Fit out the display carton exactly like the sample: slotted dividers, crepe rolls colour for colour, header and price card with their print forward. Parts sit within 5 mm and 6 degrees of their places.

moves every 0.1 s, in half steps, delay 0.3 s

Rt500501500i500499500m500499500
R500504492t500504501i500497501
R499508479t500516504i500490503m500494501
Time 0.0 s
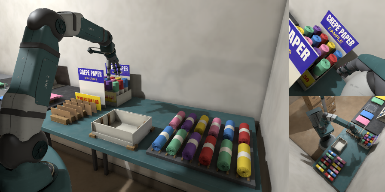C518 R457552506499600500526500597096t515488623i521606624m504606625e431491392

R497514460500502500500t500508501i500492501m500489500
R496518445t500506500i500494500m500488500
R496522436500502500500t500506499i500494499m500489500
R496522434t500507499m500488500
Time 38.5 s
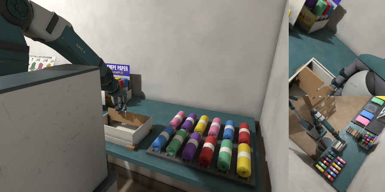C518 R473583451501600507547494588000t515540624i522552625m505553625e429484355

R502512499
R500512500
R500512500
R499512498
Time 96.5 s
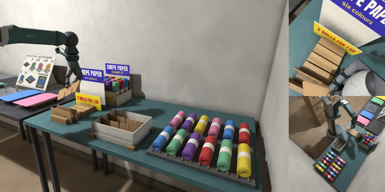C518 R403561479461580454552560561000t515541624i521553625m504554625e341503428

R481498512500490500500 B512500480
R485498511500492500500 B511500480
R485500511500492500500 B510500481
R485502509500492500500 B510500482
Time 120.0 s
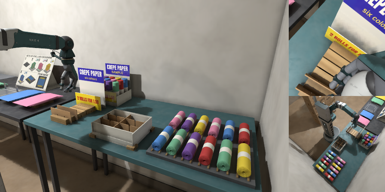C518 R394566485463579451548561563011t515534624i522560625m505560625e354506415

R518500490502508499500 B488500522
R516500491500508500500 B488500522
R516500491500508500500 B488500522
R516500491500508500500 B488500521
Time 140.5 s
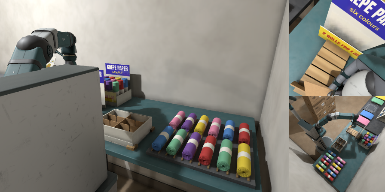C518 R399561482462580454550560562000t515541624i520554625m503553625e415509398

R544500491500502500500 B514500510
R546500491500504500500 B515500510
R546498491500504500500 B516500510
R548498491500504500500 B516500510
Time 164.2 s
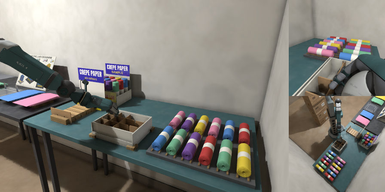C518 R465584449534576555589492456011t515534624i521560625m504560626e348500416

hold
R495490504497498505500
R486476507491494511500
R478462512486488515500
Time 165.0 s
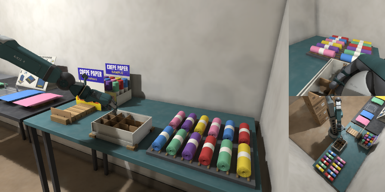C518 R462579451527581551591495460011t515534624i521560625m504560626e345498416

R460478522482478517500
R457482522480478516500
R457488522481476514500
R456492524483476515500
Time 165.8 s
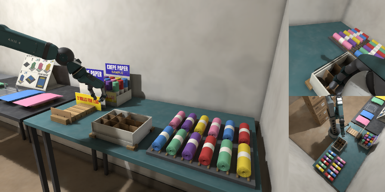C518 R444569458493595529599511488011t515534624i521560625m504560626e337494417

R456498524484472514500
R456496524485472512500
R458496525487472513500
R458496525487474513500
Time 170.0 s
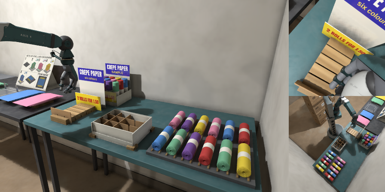C518 R395566481462580453551560562011t515534624i521560625m504560626e336497428

R510500498500506500500 B489500520
R510500498500508500500 B488500520
R511500497500508500500 B488500521
R513500495500508500500 B487500522
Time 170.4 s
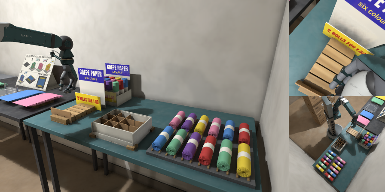C518 R395566481462580453550560562011t515534624i521560625m504560626e338497426

R513500496500508500500 B487500523
R513500496500508500500 B486500523
R513500496500508500500 B486500523
R513500493500508500500 B486500524
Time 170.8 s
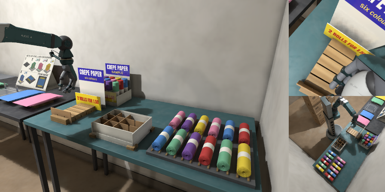C518 R394566482462580453550560562011t515534624i521560625m504560626e339498424

R513500494501510499500 B486500524
R514498495502510499500 B486500525
R516498494500510500500 B485500525
R516500495500508500500 B485500525
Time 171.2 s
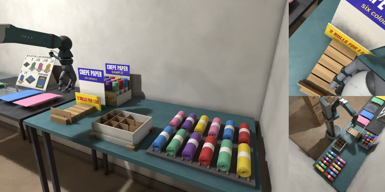C518 R393566482462580453550560562011t515534624i521560625m504560626e342499421

R515500493500510500500 B485500526
R514500495500510500500 B485499526
R514500495500510500500 B484499526
R517500493500510500500 B484499526
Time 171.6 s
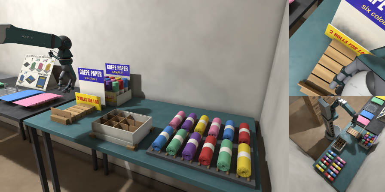C518 R393566482463580453550560563011t515534624i521560625m504560626e344499418

R519500492500510500500 B484500526
R517500494500510500500 B485499526
R516500492500510500500 B485499526
R517500493500510500500 B484499526
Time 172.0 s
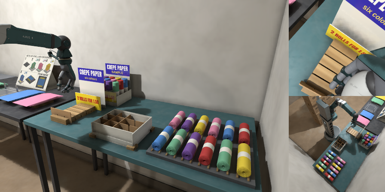C518 R392566482463580453550560563011t515534624i521560625m504560626e347500415

R518500492500510500500 B484500525
R519500492500510500500 B485500525
R517500494500510500500 B485499526
R515500495500510500500 B485499526
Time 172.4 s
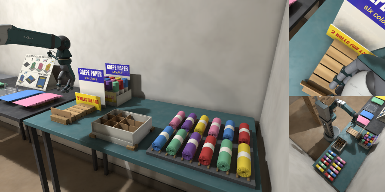C518 R392566482463580453549560563011t515534624i521560625m504560626e350501413

R517500494500510500500 B485500524
R518500492500510500500 B485500523
R518500492500510500500 B485500525
R517500493500510500500 B485499526
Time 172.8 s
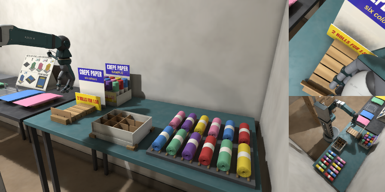C518 R392566482463580453549560563011t515534624i521560625m504560626e353501410

R515500494500510500500 B486499525
R515500495500510500500 B486500523
R518500492500510500500 B487500521
R518500492500510500500 B487500522
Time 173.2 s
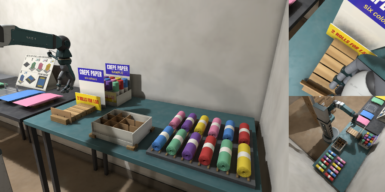C518 R392566481463580453549560563011t515534624i521560625m504560626e356501408

R517500493500508500500 B487500522
R513500494500508500500 B487500522
R515500494500508500500 B488500521
R515500494500508500500 B488500520
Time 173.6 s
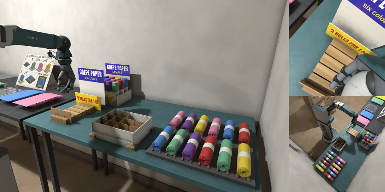C518 R392566481463580453550560562011t515534624i521560625m504560626e360502406

R515500494500508500500 B488500519
R517500494500508500500 B489500519
R515500495500508500500 B490500518
R513500495500508500500 B490500517
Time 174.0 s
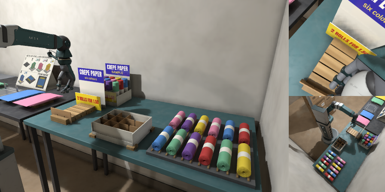C518 R392566480463580453550560562011t515534624i521560625m504560626e362502404

R513500496500506500500 B490500516
R513498494500506500500 B491500515
R513498494500506500500 B492500514
R512500496500506500500 B492500513
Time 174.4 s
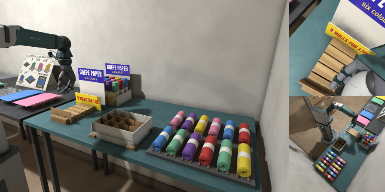C518 R393566480462580453550560562011t515534624i521560625m504560626e365502403

R512500496500506500500 B493500513
R512500497500506500500 B493500512
R509500495 B494500510
R512500497500504500500 B494500509
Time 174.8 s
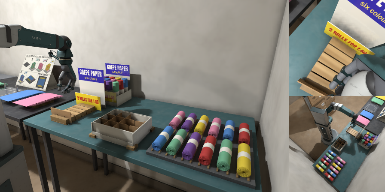C518 R394566480462580453550560562011t515534624i521560625m504560626e368502402

R512500497500506500500 B495500508
R510500497 B496500508
R508500497500504500500 B496500506
R506500498 B497500505
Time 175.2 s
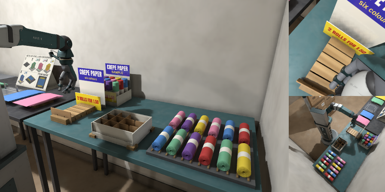C518 R395566480462580453551560562011t515534624i521560625m504560626e370502401

R508500497500502500500 B497500504
R506500498 B498500503
R504500498500502500500 B499500502
R506500498
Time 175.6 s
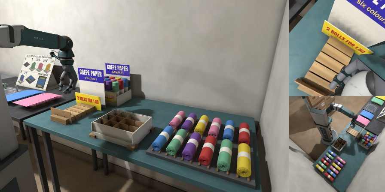C518 R396566480461580454551560561011t515534624i521560625m504560626e371502401

R508498496500502500500
R512500493500502500500 B499500500
R504500496 B498500499
R498500500 B497500498
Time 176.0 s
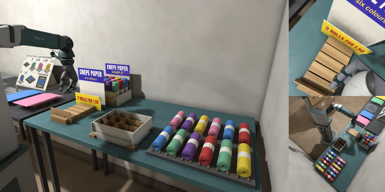C518 R396566479461580454552560561011t515534624i521560625m504560626e371502401

R492500502 B496500497
R490500501 B496500497
R486500501 B495500497
R484500503 B494500496
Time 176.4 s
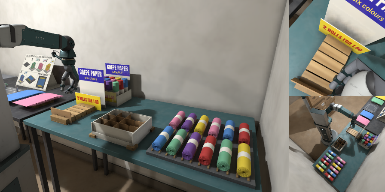C518 R398566479461580454552560560011t515534624i521560625m504560626e373501400

R482500505 B493500496
R480498503500498500500 B492500496
R474498504 B492500495
R474500504500498500500 B491500495
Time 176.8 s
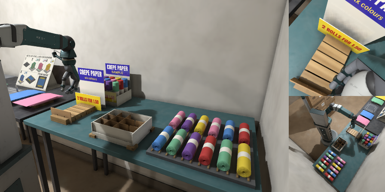C518 R399566478460580455553560560011t515534624i521560625m504560626e374501400

R472500504500498500500 B490500494
R470500505 B489500494
R470500505500498500500 B489500493
R467500507 B488500493
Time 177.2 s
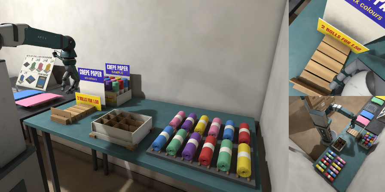C518 R399566478460580455553560560011t515534624i521560625m504560626e376500399

R465500508500498500500 B488500493
R462500506500496500500 B487500493
R460500506 B486500492
R459500507500498500500 B486500492
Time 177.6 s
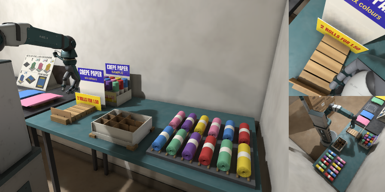C518 R400566478460580455553560560011t515534624i521560625m504560626e379500398

R459498509500498500500 B485500491
R455498510500496500500 B485500491
R457500508 B484500491
R455500508500496500500 B484500491
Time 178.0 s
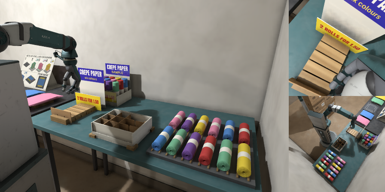C518 R400566478460580455553560560011t515534624i521560625m504560626e383499397

R453500509 B483500490
R453500509500496500500 B483500490
R451500510 B483500490
R449498509500496500500 B483500490
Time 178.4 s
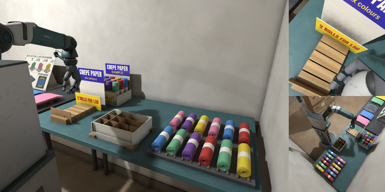C518 R401566478460580455553560560011t515534624i521560625m504560626e387499396

R447500509500496500500 B483500490
R447500510500496500500 B482500490
R449500510 B482500489
R449500510500496500500 B482500489
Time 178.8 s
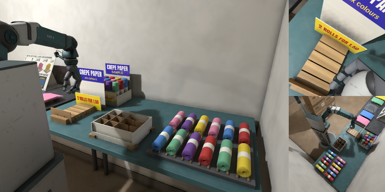C518 R401566478460580455553560560011t515534624i521560625m504560626e392499395

R447500511 B482500489
R445500510500496500500 B482500490
R446500508500496500500 B482500489
R447500508500496500500 B482500489
